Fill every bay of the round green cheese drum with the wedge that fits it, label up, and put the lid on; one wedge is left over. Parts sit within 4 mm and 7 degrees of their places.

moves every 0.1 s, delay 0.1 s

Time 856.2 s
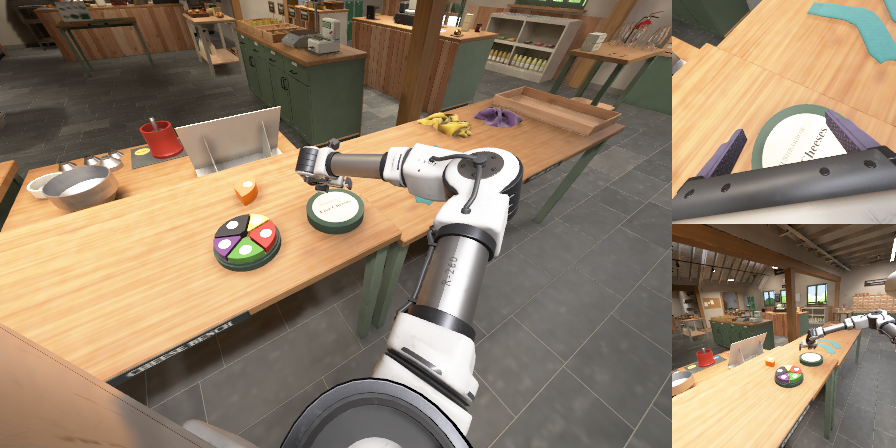C545 R501621418519571568596500474110e553552318 E521545

R516512538513491498500
R510514524509494499500
R505515512506497499500e501513502
R502510504e500506501
R500503501501499500500
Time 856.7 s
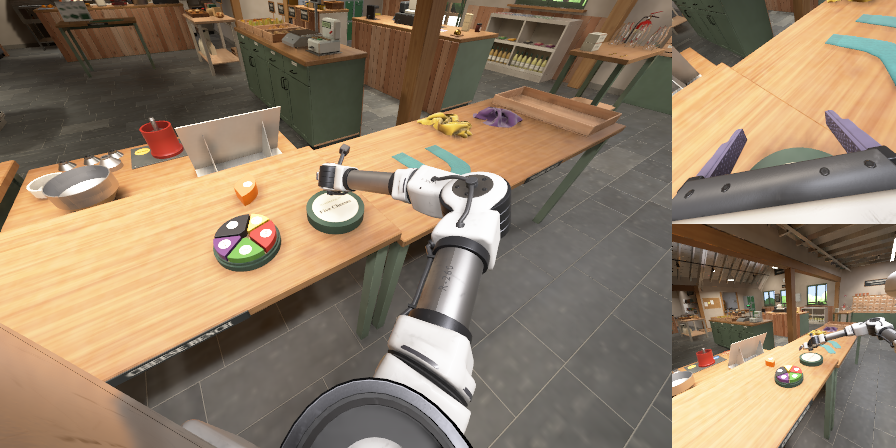C545 R507628432512557581599500485110e555562319 E521545

hold
R500500500
hold
hold
R499509499
R499518497
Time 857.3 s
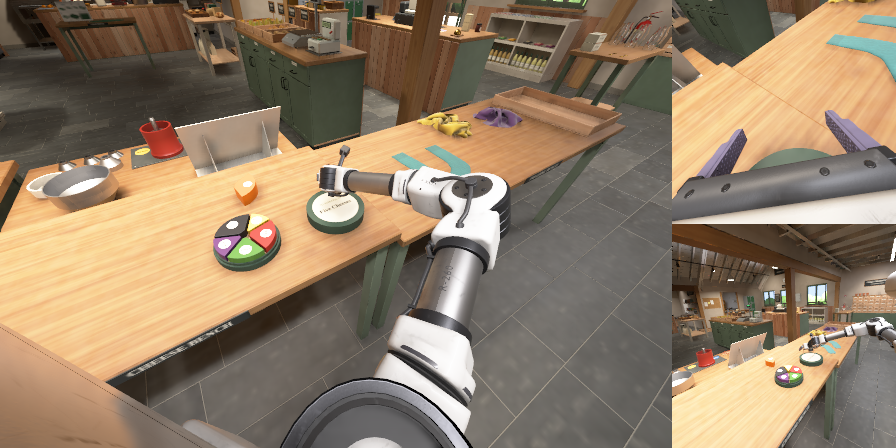C545 R508628432512557581599500485110e555563320 E521545

R497522489500501500500
R496517479499501500500
R495510468e512498492
R494503461499500500500e516492488
R493503456498500500500e515491488
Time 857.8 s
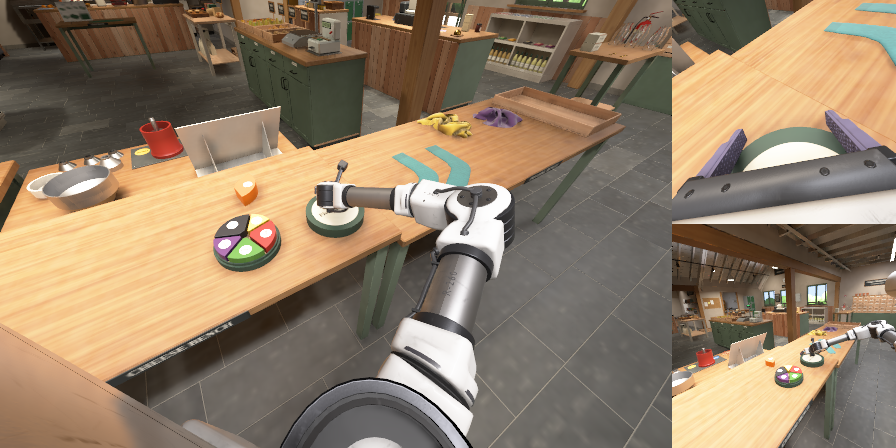C545 R506636422513558581599500485110e558567318 E521545

R493502456497500500500e513492489
R493502456e514492488
R494502457498500500500e512492489
R494502459498500501500
R495501463498500500500
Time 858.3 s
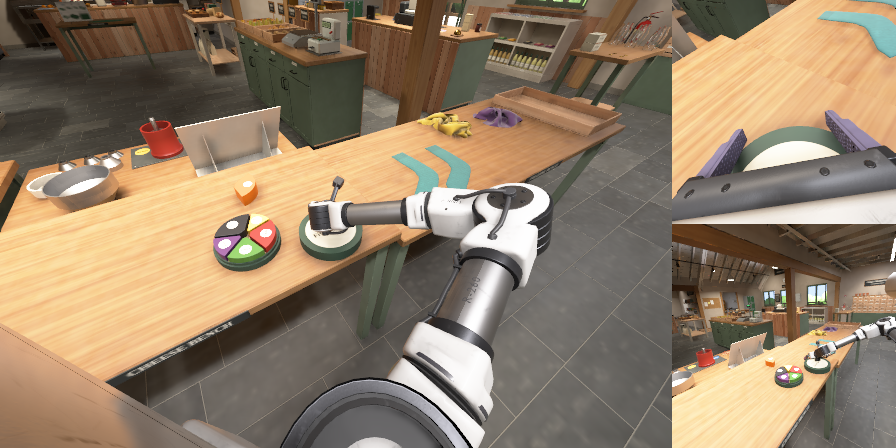C545 R502635402512560579599500485110e565562312 E521545

R496501471498500500500
R497501480
R498502490
hold
hold
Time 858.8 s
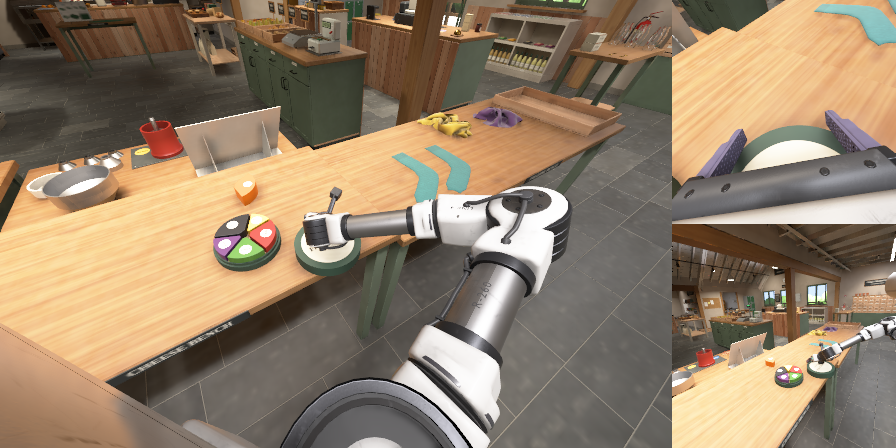C545 R500635389512561578599500485110e569561309 E521545

R502502496e502496498
R504502492e503494496
R504502493e502496497
Re501500499
hold
hold
